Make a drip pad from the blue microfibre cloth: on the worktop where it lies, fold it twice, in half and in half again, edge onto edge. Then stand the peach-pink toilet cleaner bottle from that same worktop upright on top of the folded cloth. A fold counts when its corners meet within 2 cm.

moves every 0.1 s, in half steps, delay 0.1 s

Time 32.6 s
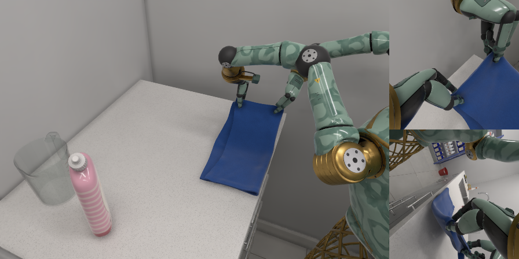C539 R561625434452587504463484409000t512534605i513547606m506538553e633574426 L534625443504599485459488409000t513473605i515460605m506462553e563571396

R504430504501498508500 L503430506502500498500
R504444502501500506500 L504444502
R506468499 L504468500i510538468
R506490497500500502500
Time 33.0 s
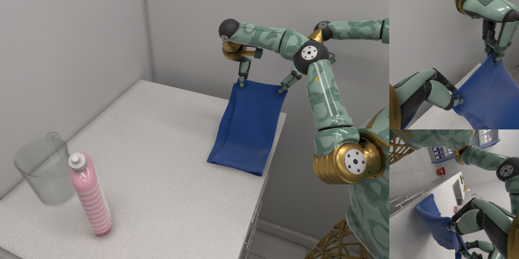C539 R561611435448585505464483408000t512534605i513547606m506538553e634570424 L534611444504599485459489409000t513473605i514459605m506462553e561569394

hold
hold
R506502497
L504500496
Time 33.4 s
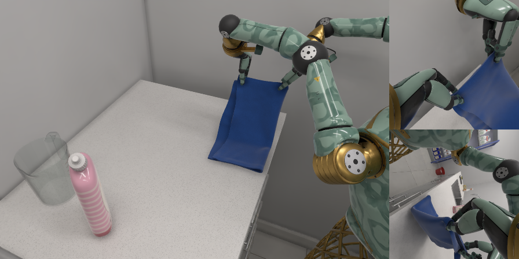C539 R561611435447585504464483408000t512534605i513547606m506538553e634570424 L534611444505599486459489409000t513473605i514459605m506462553e561569394

L506500495
L506500495
L506500495
hold
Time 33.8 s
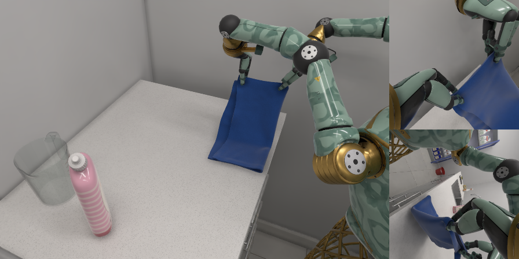C539 R561611435447585504464483408000t512534605i513547606m506538553e634570424 L534611444505599486459489409000t513473605i514459605m506462553e561569394

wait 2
Li510538468
R501508490500500502500 L501508490
R491528475500500504500 L491528473
R482548460503500508500 L481546458498500498500
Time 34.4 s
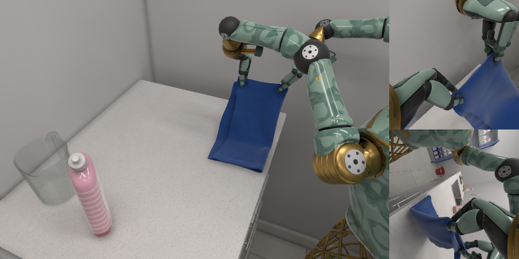C539 R560613433446584505464482408000t512534605i513547606m506538553e634570424 L533614442505599486459489409000t513473605i514459605m506462553e562569394

R474562446503498510500 L472560447
R472568441503498510500 L469568439
R471570437503500510500 L469568435500500498500
R473568434501500510500 L471566435e465508496
